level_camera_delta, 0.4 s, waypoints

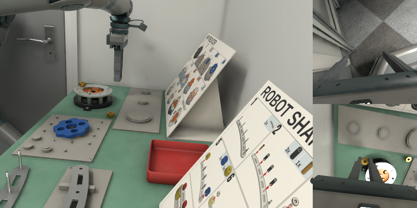R -124 288 1043, 0 100 0, -4 0 -100, 25. L -389 920 1063, 44 89 -12, -25 -1 -97, 128. Camera 1218, 3 35 94, 100 -8 0

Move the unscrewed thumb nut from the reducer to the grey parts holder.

R501558502500502500475 L500500500500500500500
